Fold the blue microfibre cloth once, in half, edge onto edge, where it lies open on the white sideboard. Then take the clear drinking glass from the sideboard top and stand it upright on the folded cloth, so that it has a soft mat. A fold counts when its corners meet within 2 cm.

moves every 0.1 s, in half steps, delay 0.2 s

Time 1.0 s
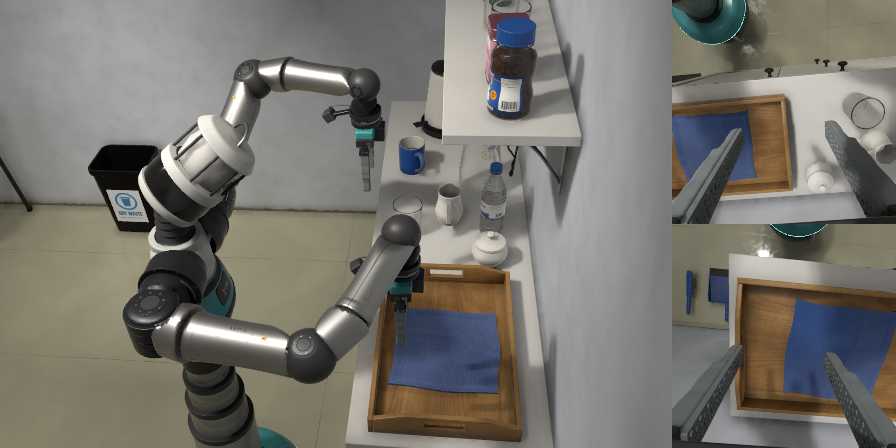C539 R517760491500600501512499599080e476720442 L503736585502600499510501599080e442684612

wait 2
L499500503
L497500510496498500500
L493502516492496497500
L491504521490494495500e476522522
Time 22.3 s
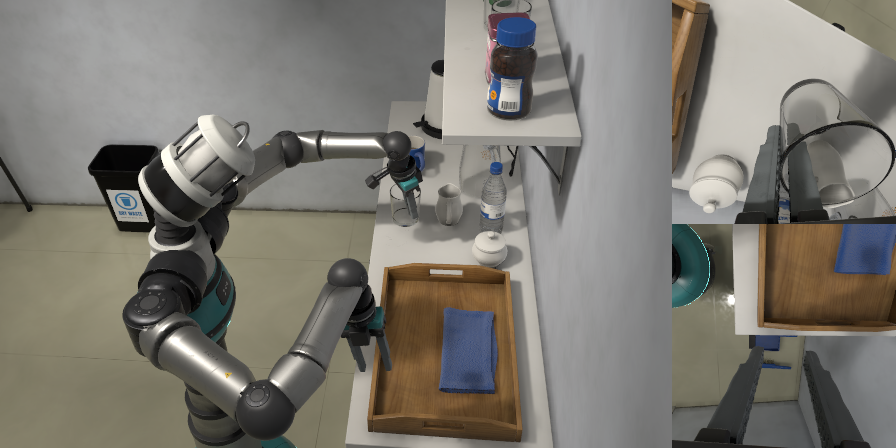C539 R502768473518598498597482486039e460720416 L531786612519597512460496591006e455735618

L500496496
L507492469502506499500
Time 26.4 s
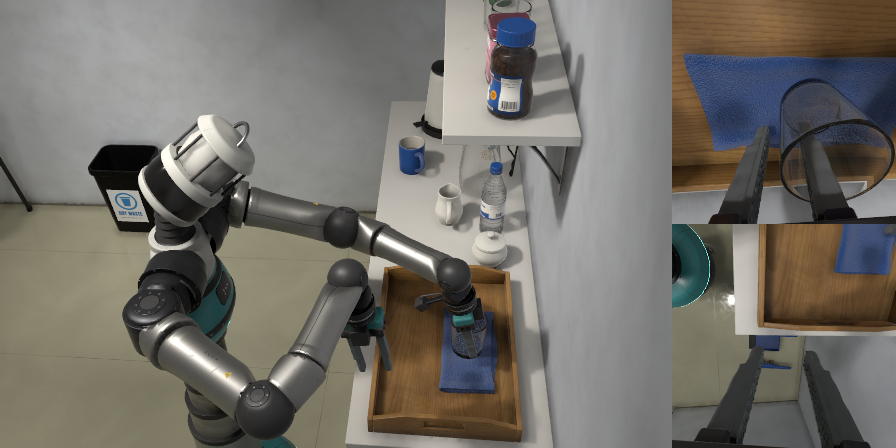C539 R502768473518598498597482486039e460720416 L556802512522597504502496600028e489742550

L484426498
L481426497500500500504e508468520
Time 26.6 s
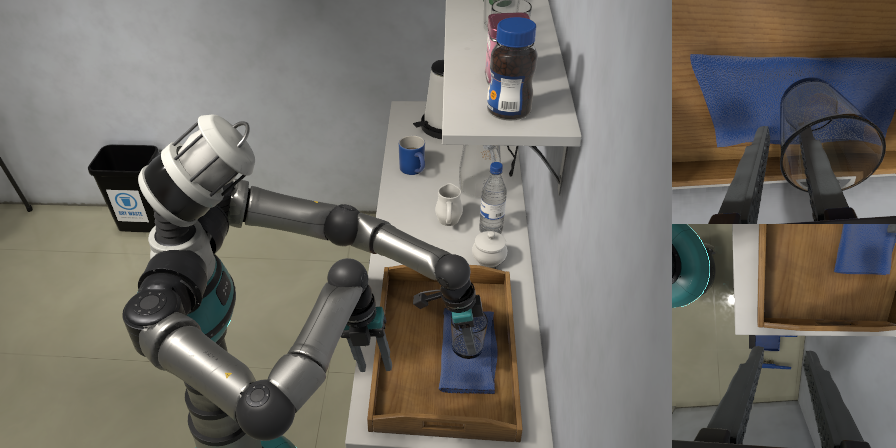C539 R502768473518598498597482486039e460720416 L555798512522597504502496600028e489742551

L471426498
L459426505500500500513
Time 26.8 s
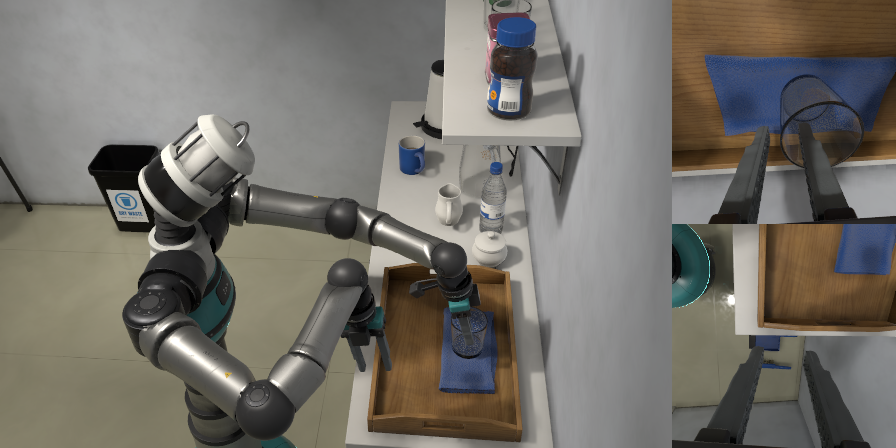C539 R502768473518598498597482486039e460720416 L553790512523597503502496600028e489739553

L440434513
L427440518501500502509e497482557
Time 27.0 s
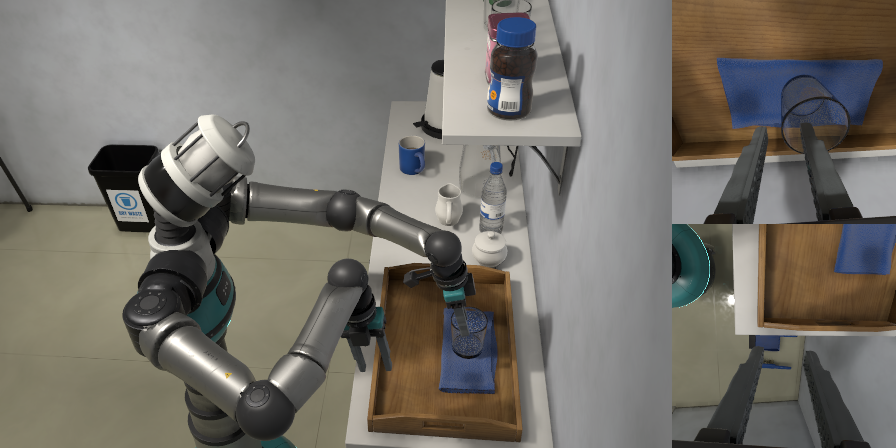C539 R502768473518598498597482486039e460720416 L549782512523597504502496600037e490736557

L426452518e497468557
L438462516e495468547
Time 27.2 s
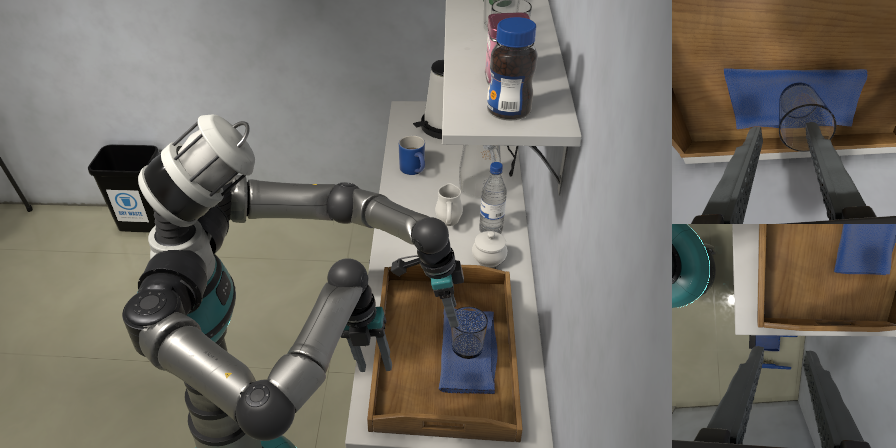C539 R502768473518598498597482486039e460720416 L542775513523597503502496600047e490735562

L463478510e497480525
Le499488509
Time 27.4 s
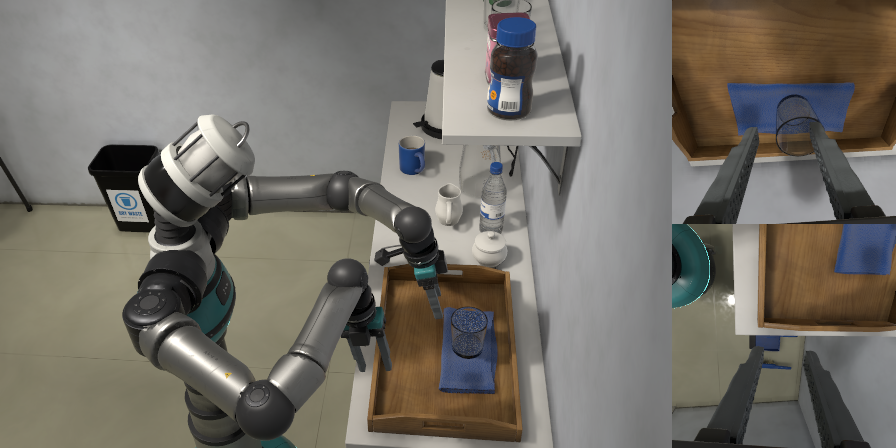C539 R502768473518598498597482486039e460720416 L535770516523597504502496600050e490732568

L498502501
hold
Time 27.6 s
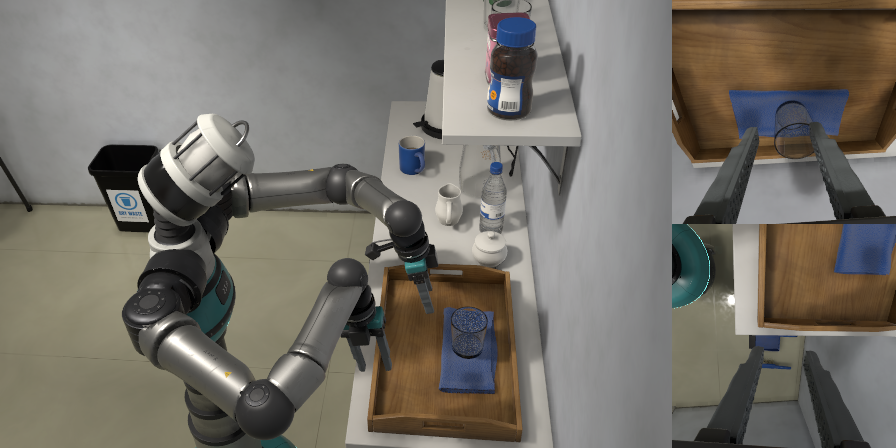C539 R502768473518598498597482486039e460720416 L532768516523597504502496600050e489729571

hold
hold
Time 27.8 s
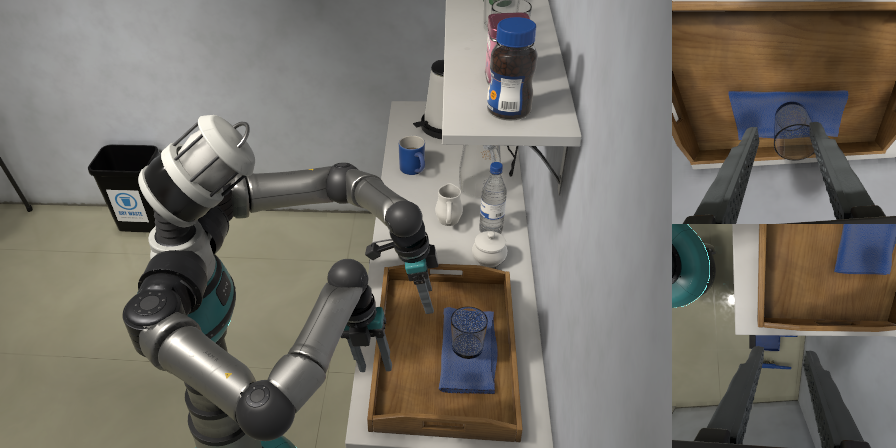C539 R502768473518598498597482486039e460720416 L532768516523597504502495600050e489729572

R500500500
hold
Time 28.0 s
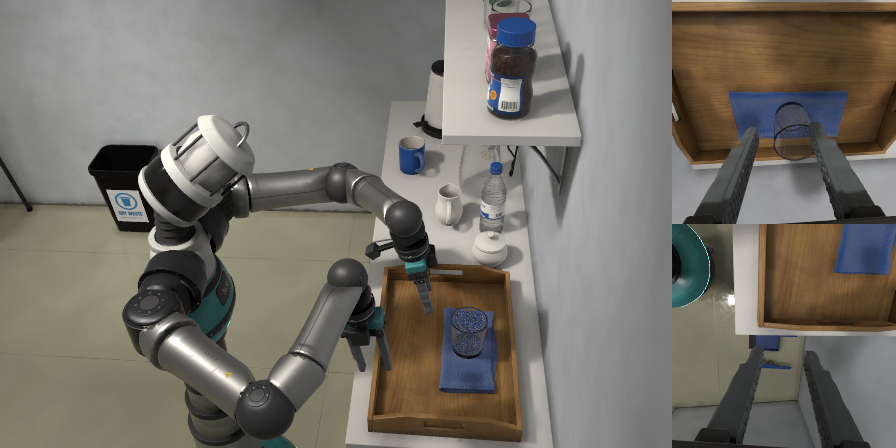C539 R502768473518598498597482486039e460720416 L532768517522597504502496600050e489729572

hold
hold
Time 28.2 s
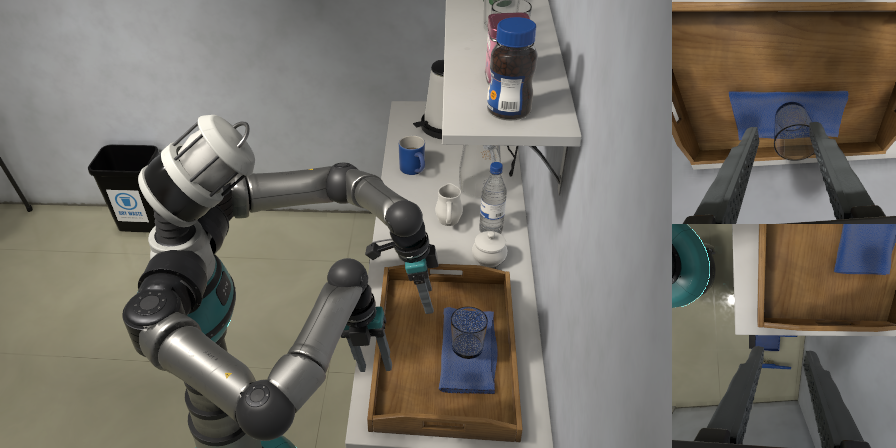C539 R502768473518598498597482486039e460720416 L532768516522597504502496600050e489729572

hold
hold
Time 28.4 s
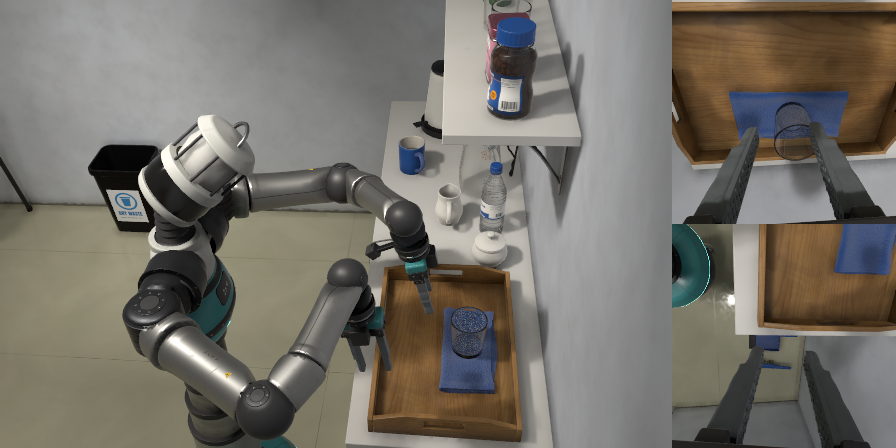C539 R502768473518598498597482486039e460720416 L532768516522597504502496600050e489729572

hold
